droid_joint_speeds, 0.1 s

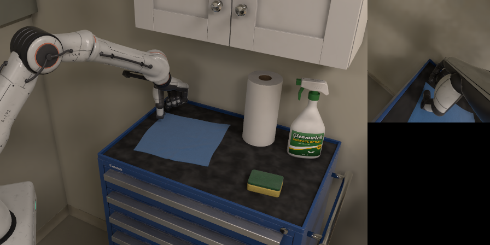R joints -29 37 82 20 35 -56, 667 423 965, 0 -1 -100, 59 81 -1, 16, tips 24 40 155, 24 93 156, 9 61 106, -14 57 94, -31 56 85. Torso joints 542. Camera 354 -919 1791, 23 81 -53, 96 -27 0

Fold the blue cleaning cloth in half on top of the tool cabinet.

[0.01, 0.06, -0.05, 0.01, -0.01, -0.02, 0.88, 0.000, 0.000, 0.000, 0.000, 0.000, 0.000, 0.000, 0.000, 0.000, 0.000, 0.000, 0.000, 0.000, 0.000, 0.000, 0.000]
